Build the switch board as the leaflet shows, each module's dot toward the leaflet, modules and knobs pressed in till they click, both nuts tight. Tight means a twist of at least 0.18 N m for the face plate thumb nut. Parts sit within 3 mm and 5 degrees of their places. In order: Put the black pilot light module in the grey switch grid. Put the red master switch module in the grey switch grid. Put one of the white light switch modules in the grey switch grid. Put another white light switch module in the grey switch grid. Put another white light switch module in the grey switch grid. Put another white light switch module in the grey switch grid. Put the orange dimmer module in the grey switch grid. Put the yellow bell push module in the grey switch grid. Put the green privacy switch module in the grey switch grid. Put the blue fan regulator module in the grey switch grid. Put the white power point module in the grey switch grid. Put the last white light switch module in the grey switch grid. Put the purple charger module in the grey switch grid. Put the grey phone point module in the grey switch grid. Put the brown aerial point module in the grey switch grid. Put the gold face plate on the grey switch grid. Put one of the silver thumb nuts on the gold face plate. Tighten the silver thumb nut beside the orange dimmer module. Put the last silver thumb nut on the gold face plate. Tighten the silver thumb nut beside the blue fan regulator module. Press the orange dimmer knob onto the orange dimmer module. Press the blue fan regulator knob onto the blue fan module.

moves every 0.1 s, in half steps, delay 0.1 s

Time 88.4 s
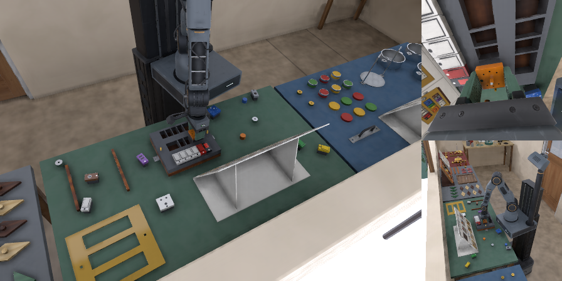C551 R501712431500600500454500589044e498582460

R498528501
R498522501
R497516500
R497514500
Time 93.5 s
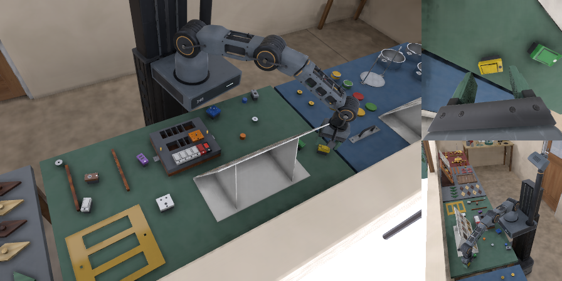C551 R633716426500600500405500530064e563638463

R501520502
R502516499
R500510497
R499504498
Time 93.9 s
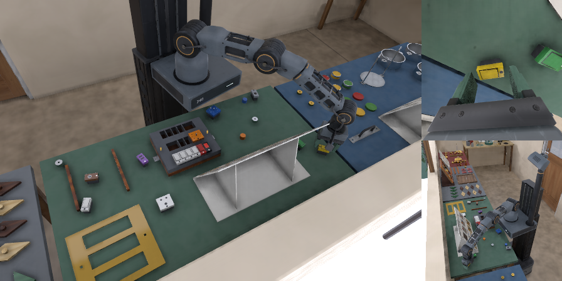C551 R633721427500600500405500530064e563641463

R500500500
hold
hold
R500500500500500500472
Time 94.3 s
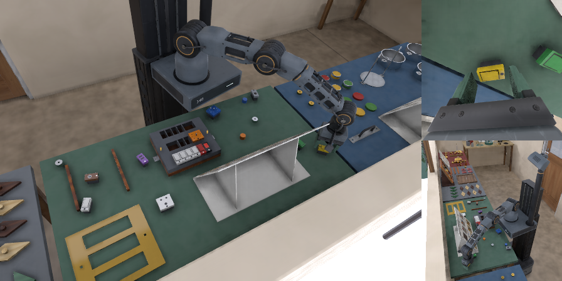C551 R633721426500600500405500530064e563642463

hold
hold
hold
hold
hold
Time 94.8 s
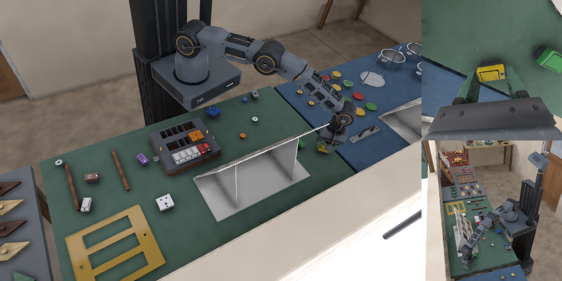C551 R633721426500600500405500530048e563642463

hold
hold
R500498500
R500486500500500500490
R498470501
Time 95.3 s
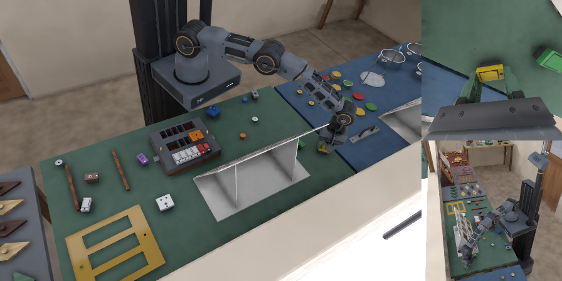C551 R633721426500600500405500530044e563642463

R489448505500494500500
R473434510500488500500
R450424517500476500500
R424428525500466500500
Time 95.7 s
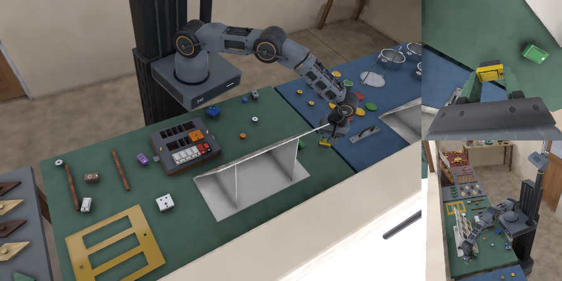C551 R630709428501600500403501524044e561630464

R402446535501456502500
R387464538501448502500
R379484534501442502500
R377494528501442502500
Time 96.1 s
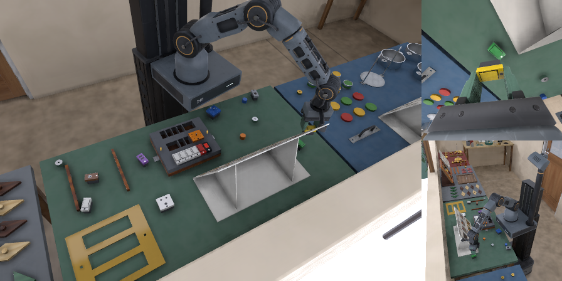C551 R609699435501600500401501490044e549603469

R376500524501442502500
R375500519501442502500
R375498515500442503500
R377498511500442503500
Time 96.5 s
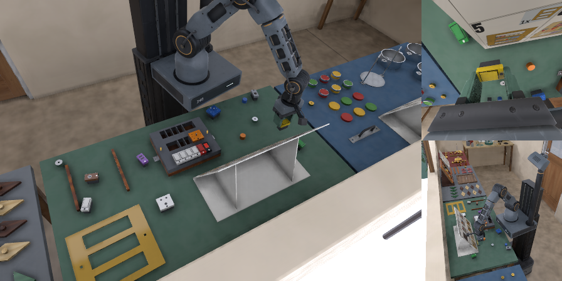C551 R582699440501600500414501450044e535589472

R378502505501442502500
R378504500501442502500
R379502494500442500500
R382500492498442501500
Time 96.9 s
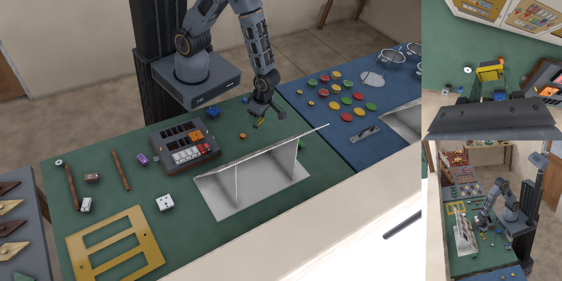C551 R556699441501600501442501418044e522581474

R380500488500442503500
R377498484500442503500
R375498478498442501500
R375500475498442501500
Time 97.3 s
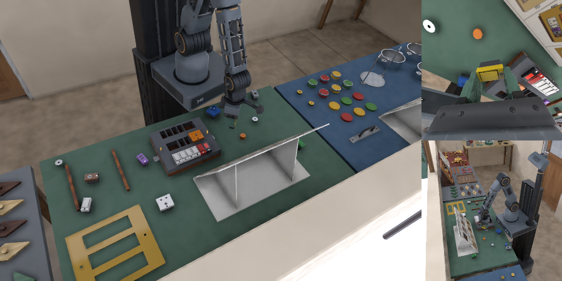C551 R531699438501600500481500402044e509576475

R374502470500442503500
R375502465500444503500
R387502464500448503500
R404506464500456503500
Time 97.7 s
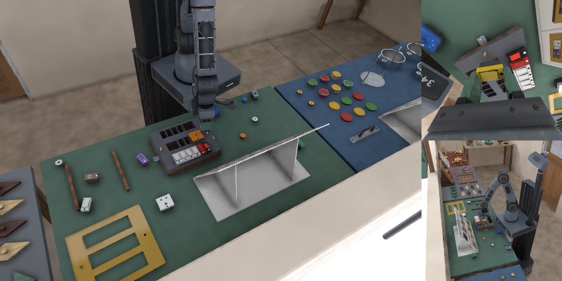C551 R504699432501600500523500403044e499575474

R428514469500466503500
R447524475501474502500
R468526484500484500500
R487524492498494501500
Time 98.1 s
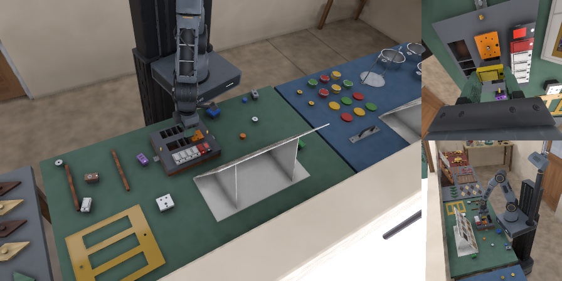C551 R490702426500600501545501411044e493578468

R496516498498498501500
R499510498
R499506498
hold
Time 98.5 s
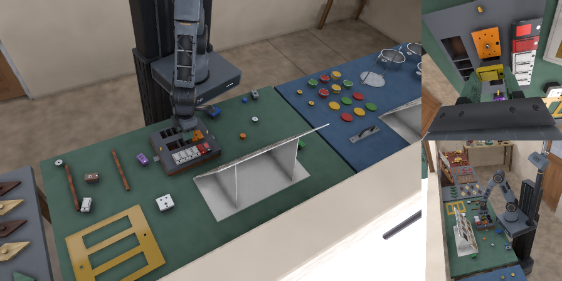C551 R490705426500600500546500411044e492580464

hold
hold
R503504500
R504512499
R503518500
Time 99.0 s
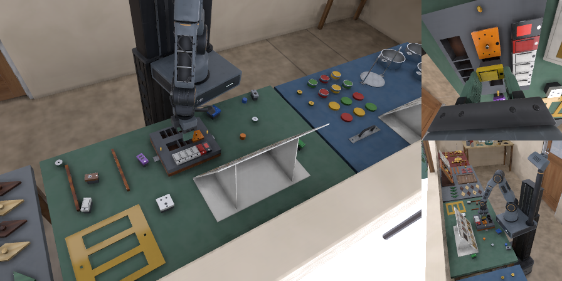C551 R490706426500600500546500411044e492580463

R501522502
R501526502
R500528500
R501530502
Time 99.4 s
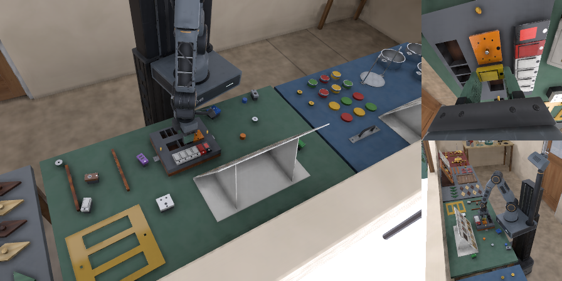C551 R490710426500600500546500411044e492583458

R501528502
R501524502
R503520500
R503510500
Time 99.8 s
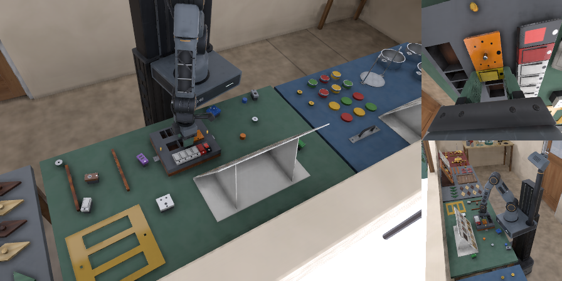C551 R490716426500600500546500411044e491586454

R503506500
hold
hold
R503504500500500500514
R503502500500500500512
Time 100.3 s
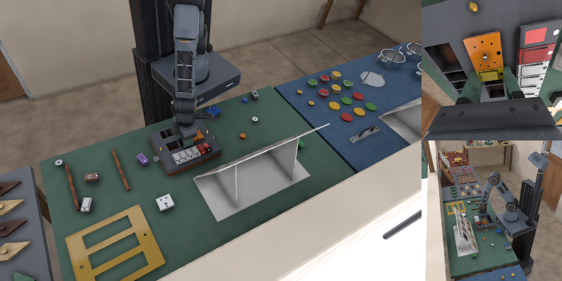C551 R490715426500600500546500411044e491586454

hold
hold
hold
R500496500
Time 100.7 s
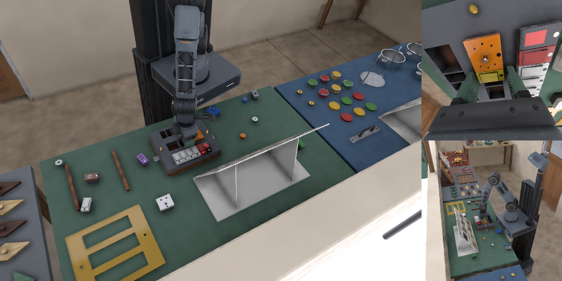C551 R490716426500600500546500411056e492586453

R500486500
R503470500
R514448502500508500500
R528432504500518500500
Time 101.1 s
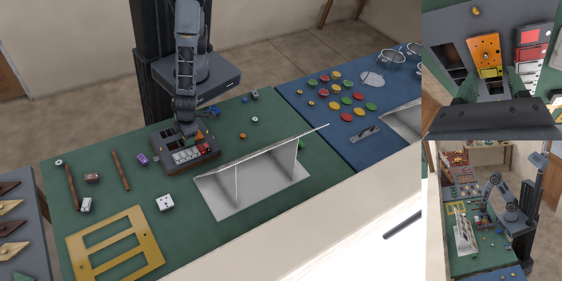C551 R491711426500600500545500411056e492584456

R551424512500536500500
R573426521502552499500
R594432528502570499500
R610444529502582499500
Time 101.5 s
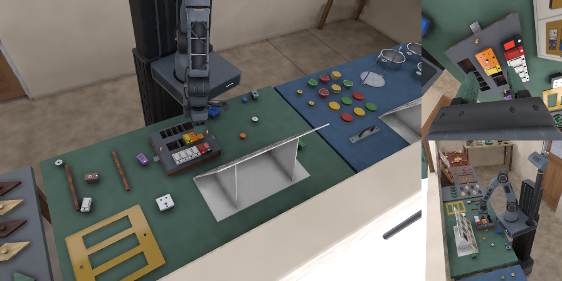C551 R503695429500600500517500401056e496576473

R618464526502588499500
R620482522502588499500
R622494518502588499500
R625498515502590499500
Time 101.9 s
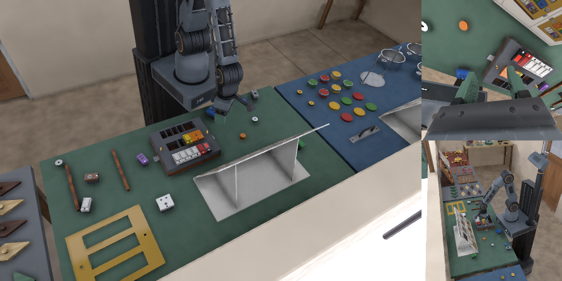C551 R528688434499600500455500411056e502573482

R628502513502590499500
R630502509499588498500
R628502503499588498500
R626502500500590497500
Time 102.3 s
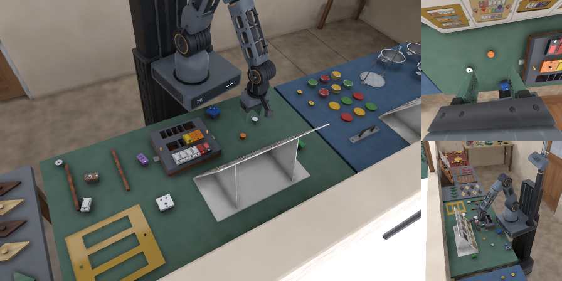C551 R555688437499600500410499457056e513576479

R627502494500590497500
R627504491500588497500
R629518487502588499500
R625538485500586500500
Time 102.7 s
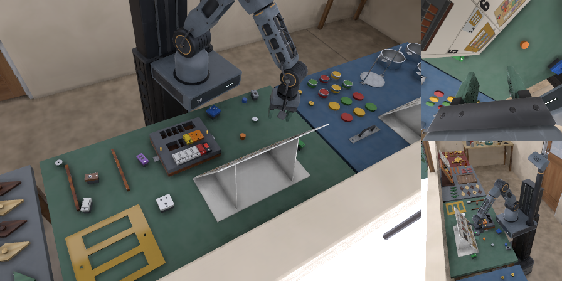C551 R581689435500600500402500521056e527583474

R615562485499580498500
R599576487499568498500
R575580487500552497500
R553576488500538497500
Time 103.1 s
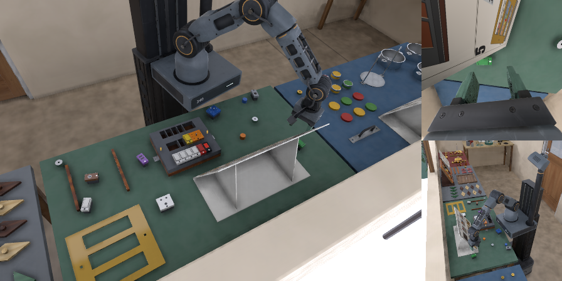C551 R604701433499600500427499568056e545599468

R531564492499522498500
R515550497499510498500
R504534499499504498500
R500522500
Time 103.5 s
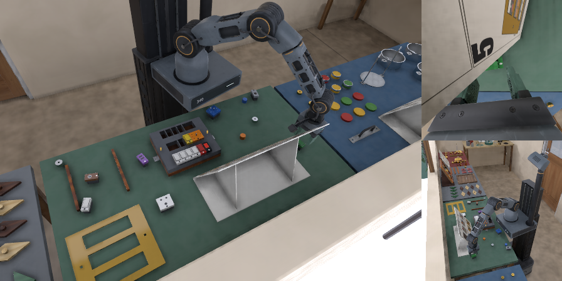C551 R610714431500600500438500578056e553611465

R500510500
hold
hold
hold
R500510503
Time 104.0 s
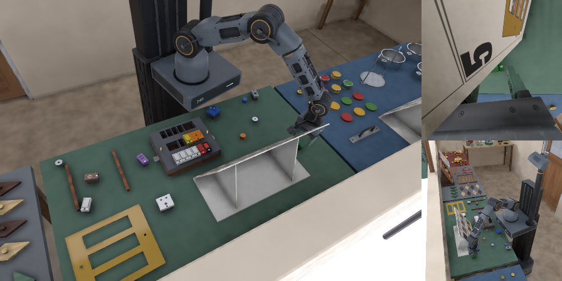C551 R610716431500600500438500578056e553612465

R499520506500498500500
R501524504
R501522502
R500516500
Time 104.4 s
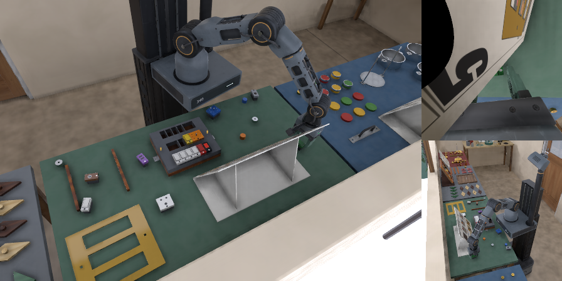C551 R610719432500600500437500578056e554614464

R500510500
R500504500
hold
hold
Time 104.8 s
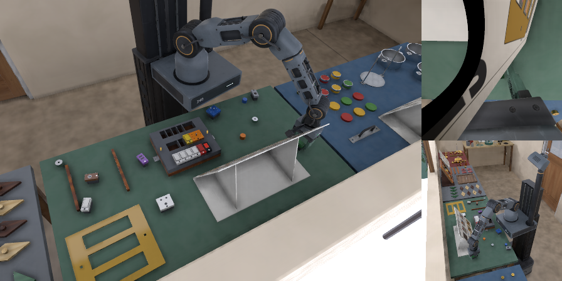C551 R610721432500600500437500578056e555615464

hold
R500500500500500500480
hold
hold
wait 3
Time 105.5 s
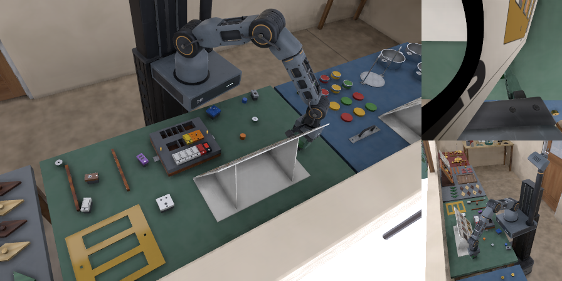C551 R610721432500600500437500578044e555615464

R500492500
R500480500
R500460500
R497440500
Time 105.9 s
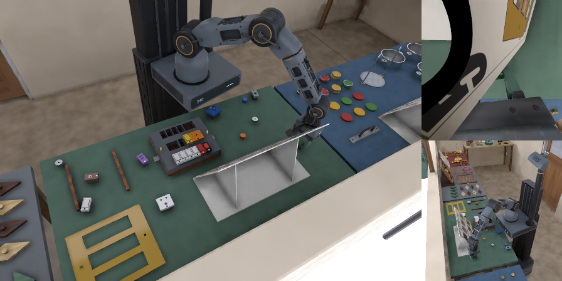C551 R610720432500600500437500578044e555614464

R494426502500498500500
R489422505501494502500
R474422512501482502500
R449422518500468500500
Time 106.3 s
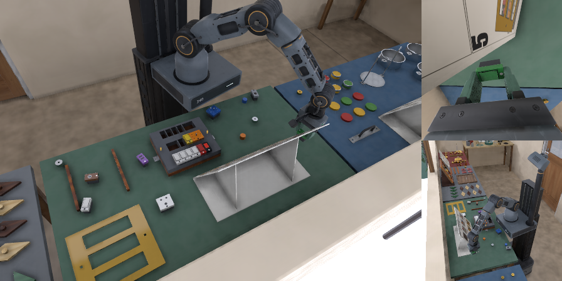C551 R609705433500600500436500577044e550605467

R420426523500450500500
R398436530501434502500
R385456529501426502500
R380476526501422502500
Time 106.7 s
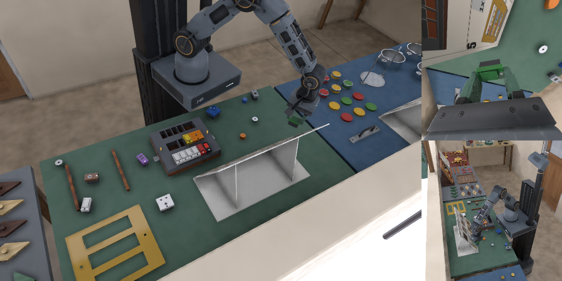C551 R594690438501600500413501550044e536589473

R379490521501418502500
R379496517501418502500
R378498510498418501500
R376498504498418501500
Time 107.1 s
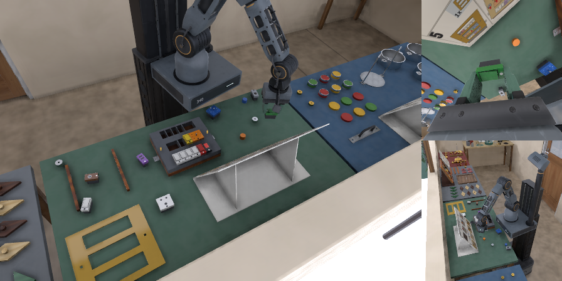C551 R568686442501600501400501494044e519578480

R377498498500418503500
R378502492501418502500
R378504485501418502500
R377504478498418501500
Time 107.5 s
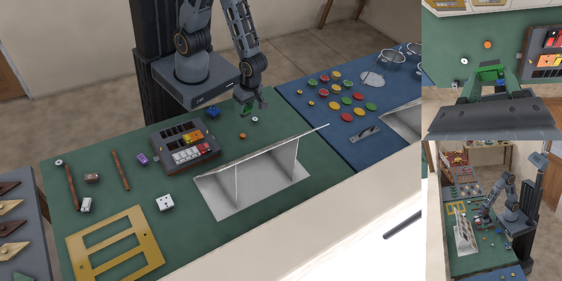C551 R542686442501600501421501438044e505573486

R378502472498420501500
R381502466500420503500
R383502459500418503500
R385504455498418501500
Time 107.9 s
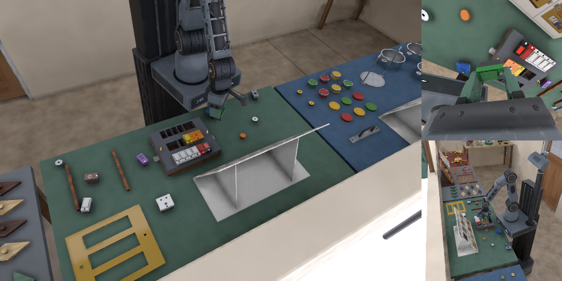C551 R517686437501600501470501405044e498572488

R391516456498424501500
R401534456498432504500
R418550459498444504500
R436562467498456501500
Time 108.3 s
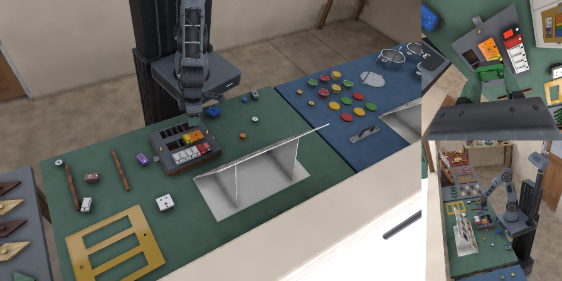C551 R494690428501600501524500403044e494574480

R457562479500472500500
R477554489498486501500
R490540497498494501500
R497526500
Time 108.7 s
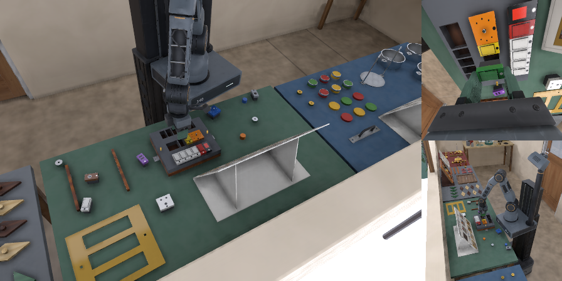C551 R484702423500600500545500411044e490579465

R499514498
hold
hold
hold
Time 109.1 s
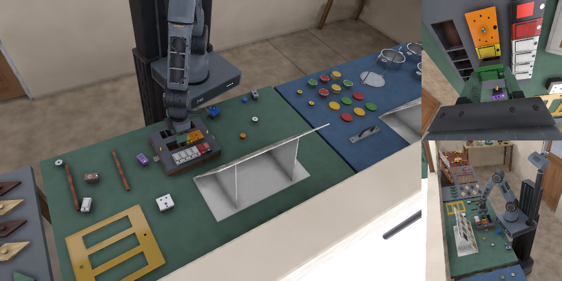C551 R484706423500600500546500411044e489581462

R500506500
R502514499500502500500
R502520499
R500522497
R500526500
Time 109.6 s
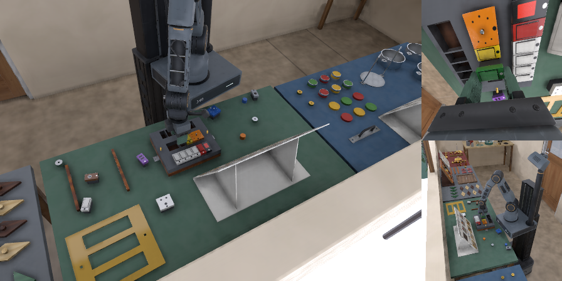C551 R484708422500600500545500411044e489582459

R500530500
R500530500
R500526500
R500522500
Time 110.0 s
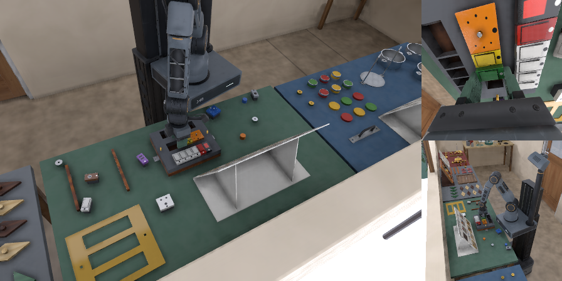C551 R484714422500600500545500411044e488586454

R500520500
R500510500
R501506502
hold
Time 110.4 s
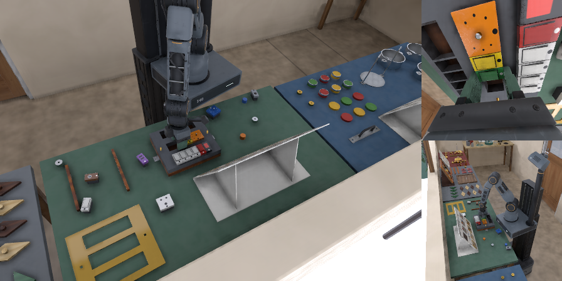C551 R484716422500600500545500411044e488587452

hold
R500504500500500500520
R500502500
hold
R500500500
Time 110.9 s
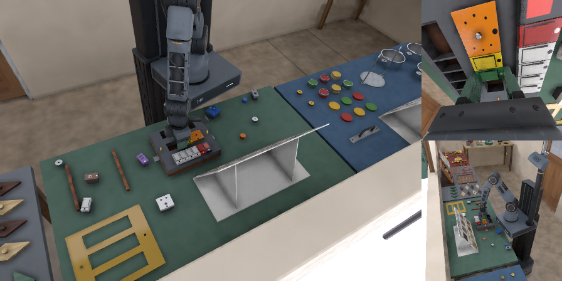C551 R484716422500600500545500411044e488587453

hold
R500496500
R500488500
R500478500
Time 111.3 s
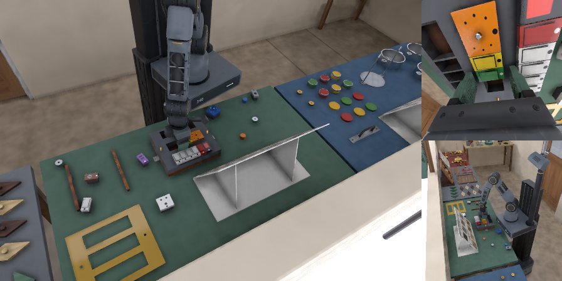C551 R484716422500600500545500411064e488587453

R500464500
R500456500
R500464500
R500478500
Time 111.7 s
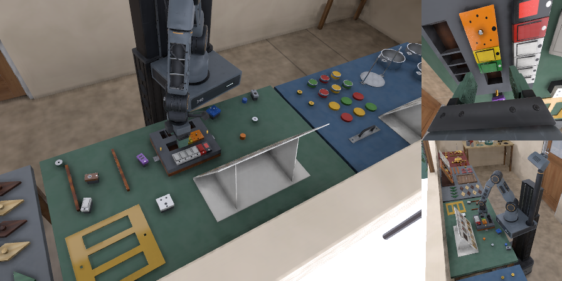C551 R484709422500600500545500411064e489582459

R499490498
hold
hold
hold
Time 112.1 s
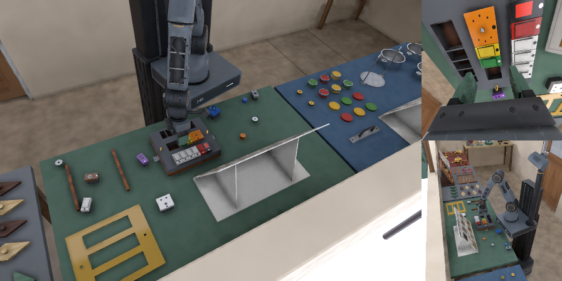C551 R484706422500600500545500411064e489581462

B500500502
B500500508
B500500517
B500500528
R503500500 B500500537
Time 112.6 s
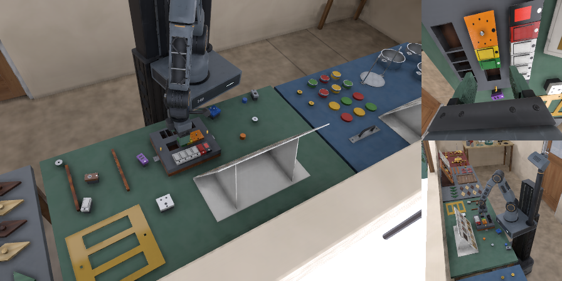C551 R486706422500600500547500412064e490581462

B500500545
B500500552
B500500558
B500500565
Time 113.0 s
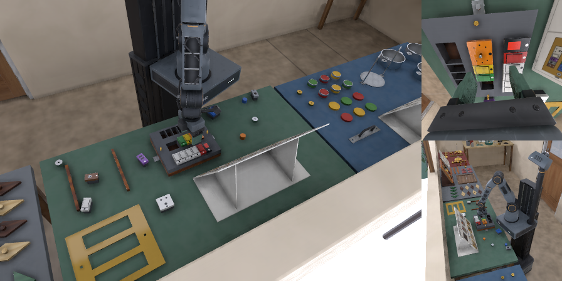C551 R497706423500600500558500419064e496581463

B500500570
B500500575
B500500579
B500500582
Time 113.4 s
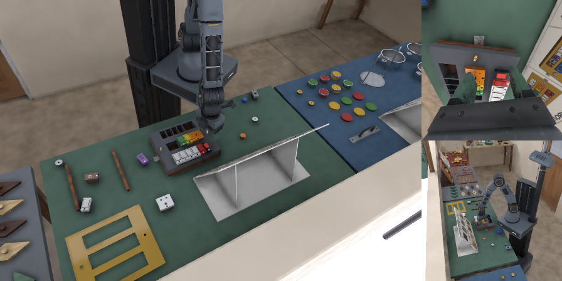C551 R515706428500600500573500432064e506581466

B500500583
B500500584
R501500502500498500500 B500500584
B500500583
